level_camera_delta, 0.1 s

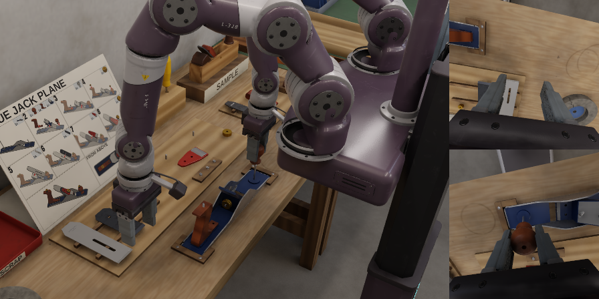R 130 884 1197, -1 100 1, -51 0 -86, 37. L -131 819 832, 0 100 0, -51 0 -86, 58. Base. Camera 1836, 3 59 81, 100 -5 0

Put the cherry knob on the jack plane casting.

R501504500500500500490 L500500500 B500500500
